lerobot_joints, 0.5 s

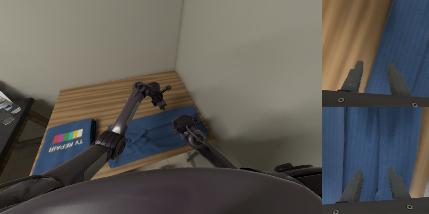R joints -8 25 -33 125 9 -96 97, 380 -141 98, 26 -11 -96, -89 -40 -20, 41. L joints 38 -8 -21 59 -67 -74 24, 570 -54 95, 16 -23 -96, -91 -41 -6, 40. Torso joints 804. Base. Head -5 54. Camera 128 -8 706, 58 -5 -81, -9 -100 0
{"right_j1.pos": -8.0, "right_j2.pos": 24.8, "right_j3.pos": -33.4, "right_j4.pos": 125.5, "right_j5.pos": 9.3, "right_j6.pos": -96.3, "right_j7.pos": 97.1, "right_grip.pos": 37, "left_j1.pos": 38.0, "left_j2.pos": -8.3, "left_j3.pos": -20.9, "left_j4.pos": 59.4, "left_j5.pos": -67.0, "left_j6.pos": -73.7, "left_j7.pos": 24.4, "left_grip.pos": 36, "t1.pos": 804.4, "forward.pos": 0.0, "left.pos": 0.0, "turn_left.pos": 0.0, "pan.pos": -5.1, "tilt.pos": 54.0}

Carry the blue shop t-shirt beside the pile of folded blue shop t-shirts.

{"right_j1.pos": -8.3, "right_j2.pos": 24.4, "right_j3.pos": -32.7, "right_j4.pos": 125.3, "right_j5.pos": 9.4, "right_j6.pos": -96.1, "right_j7.pos": 96.4, "right_grip.pos": 35, "left_j1.pos": 38.6, "left_j2.pos": -8.5, "left_j3.pos": -21.3, "left_j4.pos": 58.4, "left_j5.pos": -66.4, "left_j6.pos": -73.5, "left_j7.pos": 24.0, "left_grip.pos": 34, "t1.pos": 804.4, "forward.pos": 4.4, "left.pos": -5.6, "turn_left.pos": -1.4, "pan.pos": -5.0, "tilt.pos": 54.0}
